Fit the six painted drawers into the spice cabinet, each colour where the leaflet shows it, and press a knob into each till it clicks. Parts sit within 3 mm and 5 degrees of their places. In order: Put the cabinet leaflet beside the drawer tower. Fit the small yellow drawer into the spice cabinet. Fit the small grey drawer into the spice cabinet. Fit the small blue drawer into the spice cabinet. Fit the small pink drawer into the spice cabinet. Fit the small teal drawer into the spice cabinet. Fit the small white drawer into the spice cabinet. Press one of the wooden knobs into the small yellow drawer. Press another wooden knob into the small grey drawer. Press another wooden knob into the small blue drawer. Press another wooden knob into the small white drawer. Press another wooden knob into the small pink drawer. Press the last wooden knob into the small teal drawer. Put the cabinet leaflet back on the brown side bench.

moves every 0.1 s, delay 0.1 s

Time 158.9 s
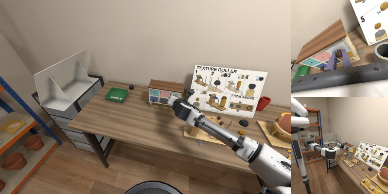C540 R546617387507543590591534476018e593583260

hold
R501499502500500500515
hold
hold
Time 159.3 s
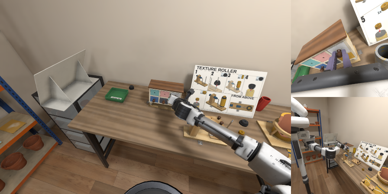C540 R547617388507543590591534476018e593582261

hold
hold
hold
R500501500
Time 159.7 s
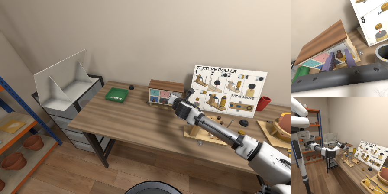C540 R547617389507543590591534476033e593582261

hold
hold
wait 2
R499500496
R497500490
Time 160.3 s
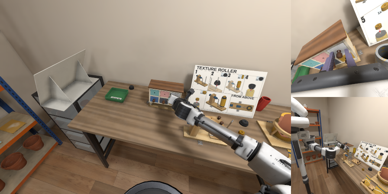C540 R547617389507543590591534476033e593582261

R497500480498502500500
R499499472494505501500
R512495469487511503500
R526492471481516506500
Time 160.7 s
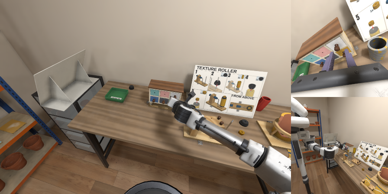C540 R546617380511548587589534470033e593580257

R539490475478518508500
R547491478477519509500
R551492481478519511500
R553493483479519512500
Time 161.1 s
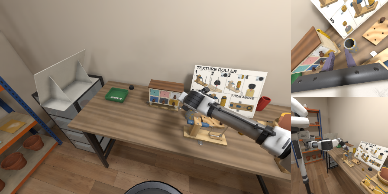C540 R563613370524573564574529439033e592561254

R554497485480519514500
R553500486481519515500
R552505486483518516500
R551508487484518517500e501508515
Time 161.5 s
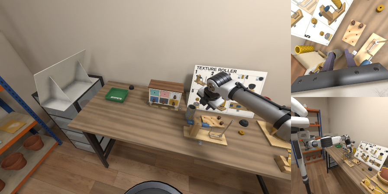C540 R585612363520592535549521415033e590555254

R551512489485519519500e501511520
R550514491486519520500e500516525
R548520491488519520500e499523529
R544525493490519521500e497528533
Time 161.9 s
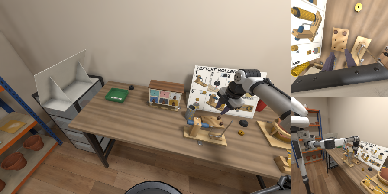C540 R608619359496599510516510402033e590563265

R536529494492519521500e496530535
R526531496493518520500e493530536
R513529497495513515500e493525526
R502524499497509509500
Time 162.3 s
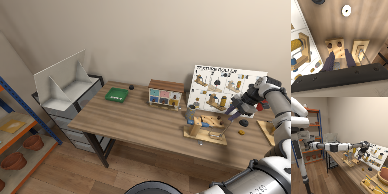C540 R619630357471596504492502400033e589572276

R498515500499504504500
R498508501
R499504501
hold
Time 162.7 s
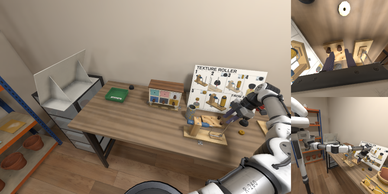C540 R618635357466594504487500401033e588578280

hold
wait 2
R499502500
R498505500500501500500
R497510500
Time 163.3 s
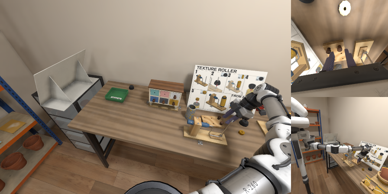C540 R618636357466594504487500401033e588578279

R496513500
R496515500
R496515500
R497512500
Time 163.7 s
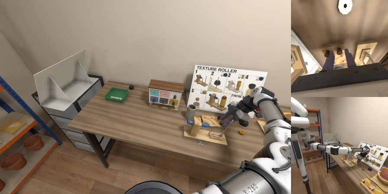C540 R616641357466594505487500401033e588581278

R497507501
hold
hold
hold
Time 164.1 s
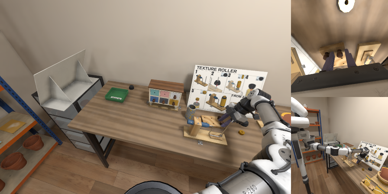C540 R615644357466594505487500401033e588582278

R501500500500500500467
hold
R500500500
hold
hold
